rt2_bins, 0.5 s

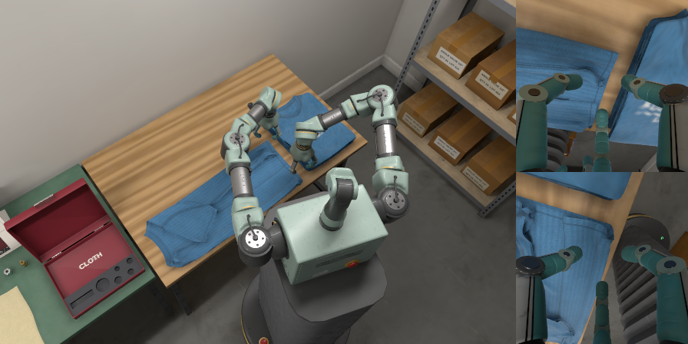R 428 -102 938, 0 0 -100, -100 -9 0, 55, tips 0 -36 147, 31 18 147, -31 18 146. L 618 -30 941, 5 -2 -100, 90 -43 6, 54, tips 0 35 146, 31 -18 147, -31 -18 147. Base. Camera -367 371 2445, 47 -17 -87, -31 -95 2

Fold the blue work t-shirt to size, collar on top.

0 129 128 94 128 128 128 156 128 128 128 128 128 128 128 128 128 129 128 93 128 128 128 158 128 128 128 128 128 128 128 128 128 128 128 128
